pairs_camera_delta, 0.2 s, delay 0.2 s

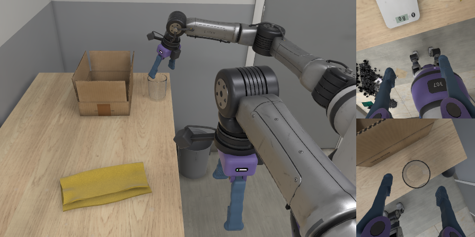R -63 -191 1232, -28 66 69, 64 -41 65, 100. L 86 136 545, -3 83 56, -6 -56 83, 100. Camera 1543, 3 -83 -56

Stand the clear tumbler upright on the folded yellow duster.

R: position x=-5 y=+13 z=+13 rotation rx=+0.1 ry=+0.0 rz=+0.0
